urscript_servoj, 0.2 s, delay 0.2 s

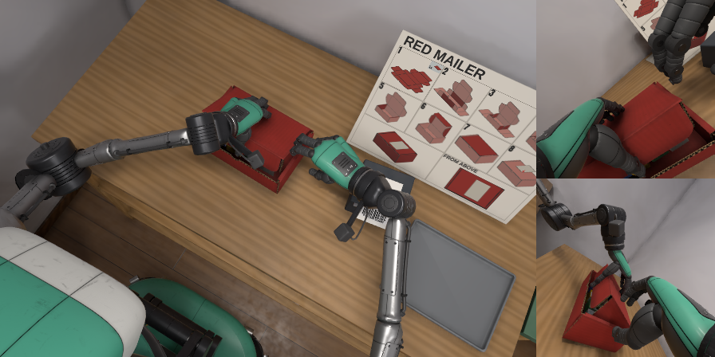R joints 57 48 -36 90 115 -61 -57, 571 -129 147, 14 51 -85, 24 81 53, 44, tips 15 17 124, 24 76 126, 6 76 126, -10 40 66, -22 39 60. L joints 65 19 -53 100 23 -89 50, 590 13 100, 9 -1 -100, -99 9 -9, 96, tips 15 5 125, 20 -107 124, 4 -107 124, -13 -102 121, -28 -98 106. Torso joints 182. Base. Camera 234 -216 960, 30 16 -94, 49 -87 2
servoj([0.9890, 0.8383, -0.6299, 1.5762, 2.0123, -1.0575, -0.9888]) # right
rq_move(138) # right
set_thumb([0.015, 0.017, 0.124]) # right
set_index([0.024, 0.076, 0.126]) # right
set_middle([0.006, 0.076, 0.126]) # right
set_ring([-0.010, 0.040, 0.066]) # right
set_little([-0.022, 0.039, 0.060]) # right
servoj([1.1416, 0.3390, -0.9276, 1.7487, 0.4008, -1.5495, 0.8665]) # left
rq_move(0) # left
set_thumb([0.015, 0.005, 0.125]) # left
set_index([0.020, -0.107, 0.124]) # left
set_middle([0.004, -0.107, 0.124]) # left
set_ring([-0.013, -0.102, 0.121]) # left
set_little([-0.028, -0.098, 0.106]) # left
set_torso([0.182])
set_base([0.000, 0.000, 0.0000])

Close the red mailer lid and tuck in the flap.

servoj([0.9918, 0.7093, -0.6571, 1.4732, 2.0082, -1.0934, -1.0996]) # right
set_ring([-0.010, 0.040, 0.065]) # right
set_little([-0.021, 0.039, 0.060]) # right
servoj([1.1429, 0.3245, -0.9256, 1.7039, 0.4358, -1.5566, 0.8494]) # left
rq_move(36) # left
set_thumb([0.015, 0.000, 0.126]) # left
set_index([0.021, -0.099, 0.126]) # left
set_middle([0.004, -0.102, 0.125]) # left
set_ring([-0.012, -0.099, 0.122]) # left
set_base([0.000, 0.000, 0.0001])
